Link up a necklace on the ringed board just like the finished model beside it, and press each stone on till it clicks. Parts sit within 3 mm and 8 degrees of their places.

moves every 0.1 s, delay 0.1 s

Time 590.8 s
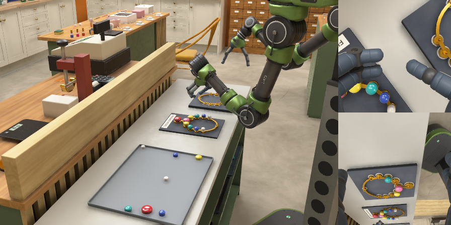C524 R597652779492597475595500468126t500425646i512574647m488574647e658630716 L533669682475591534576497565027t500523629i512478630m488478631e591658600

L491503443498464486500
L491503443498464487500
L492504443498464487500
L492505443498464488500
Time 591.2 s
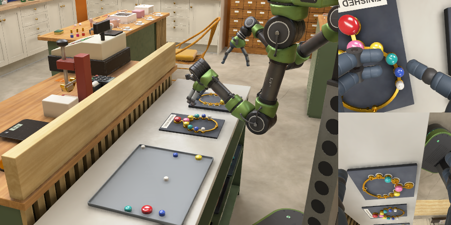C524 R597652778492597475595500468126t500425646i512574647m488574647e658630716 L530671665478595523546489588027t500523629i512478630m488478631e598660592

L493505442498463489500
L493507439497463491500
L492508438497464492500
L493509436497466492500
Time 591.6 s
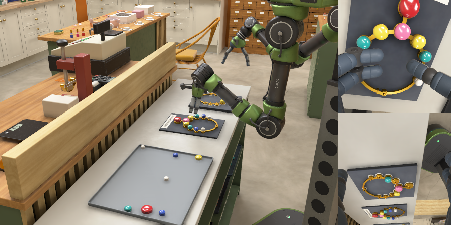C524 R597652778492597475595500468126t500425646i512574647m488574647e658630716 L528673642484598512497488599027t500523629i512478630m488478631e607660586

L495508435497468493500
L498509434497470494500
L501510434497472494500
L503512434497474495500
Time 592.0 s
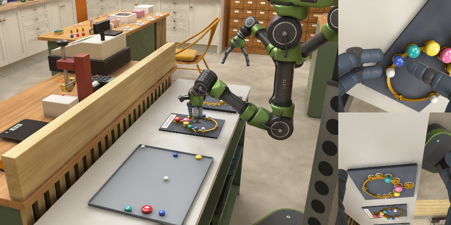C524 R597652778492597475595500468126t500425646i512574647m488574647e658630716 L526676622489599505464491593027t500523629i512478630m488478631e616660585

L505512433497476495500
L505513434497477495500
L505514435497479495500
L505514437497480496500
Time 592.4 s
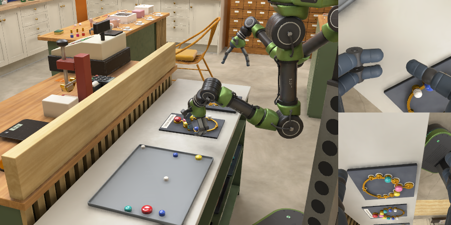C524 R597652778492597475595500468126t500425646i512574647m488574647e658630716 L528681596496600501435497576027t500523629i512478630m488478631e621659588

L504513440498481496500
L504510449498484497500
L504507460499487497500
L503505473499492498500
